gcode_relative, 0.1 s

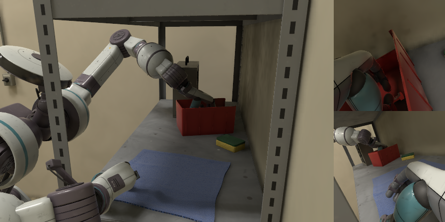R 481 -249 36, -46 66 -59, 70 68 21, 41, tips 21 27 153, 30 89 155, 6 89 154. L 709 311 41, 7 8 -99, -87 -48 -10, 1, tips 25 -41 133, 28 -69 135, 9 -56 79. Camera 752 -858 431, -17 94 -28, 98 18 -1

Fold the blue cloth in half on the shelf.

T1 G91 G1 X0.0 Y0.0 Z0.0 A0.0 B0.0 C0.0 S41.5
T2 G91 G1 X-0.4 Y0.5 Z18.4 A-1.1 B-2.4 C-0.1 S13.6
T2 M100 (thumb) -0.5 2.9 0.5
T2 M100 (index) -0.6 -3.3 0.0
T2 M100 (middle) 0.0 -0.3 1.4
